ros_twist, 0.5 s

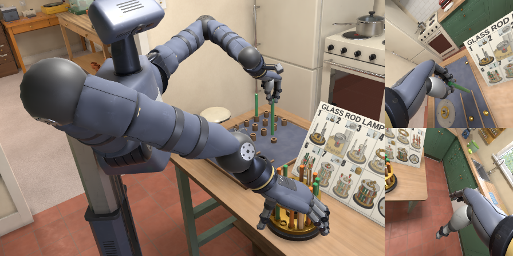R 414 -372 340, 0 0 -100, 100 0 0, 96, tips 15 -12 123, 21 106 124, 4 106 125, -13 107 122, -28 104 102. L 486 278 305, 2 2 -100, -70 -72 -2, 5, tips 15 -34 124, 24 -54 126, 6 -55 126, -10 -43 56, -22 -42 51. Base. Camera 287 -917 892, -8 87 -49, 99 3 -11

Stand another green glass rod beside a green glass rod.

right_twist: {linear: {x: 0.000, y: 0.000, z: 0.000}, angular: {x: 0.00, y: 0.00, z: 0.00}}
right_gripper: {position: 0.096}
right_thumb: {thumb_x: 0.000, thumb_y: 0.000, thumb_z: 0.000}
right_index: {index_x: 0.000, index_y: 0.000, index_z: 0.000}
right_middle: {middle_x: 0.000, middle_y: 0.000, middle_z: 0.000}
right_ring: {ring_x: 0.000, ring_y: 0.000, ring_z: 0.000}
right_little: {little_x: 0.000, little_y: 0.000, little_z: 0.000}
left_twist: {linear: {x: -0.013, y: -0.205, z: 0.055}, angular: {x: 0.01, y: 0.00, z: 0.02}}
left_gripper: {position: 0.000}
left_thumb: {thumb_x: 0.000, thumb_y: 0.000, thumb_z: 0.000}
left_index: {index_x: 0.000, index_y: 0.000, index_z: 0.000}
left_middle: {middle_x: 0.000, middle_y: 0.000, middle_z: 0.000}
left_ring: {ring_x: 0.000, ring_y: 0.000, ring_z: 0.000}
left_little: {little_x: 0.000, little_y: 0.000, little_z: 0.000}
cmd_vel: {linear: {x: 0.000, y: 0.000}, angular: {z: 0.000}}
